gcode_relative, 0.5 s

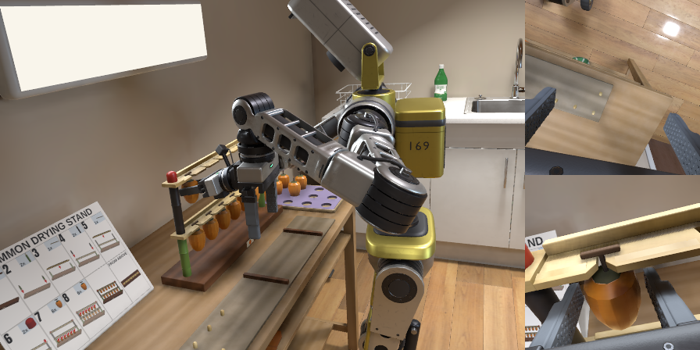R 555 46 1057, 96 -13 -24, -13 -99 0, 62. L 220 400 1132, 0 0 -100, 0 100 0, 110. Base. Camera -46 1175 1489, 30 -90 -31, -95 -29 -9

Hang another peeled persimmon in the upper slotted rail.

T1 G91 G1 X-43.1 Y-1.4 Z4.4
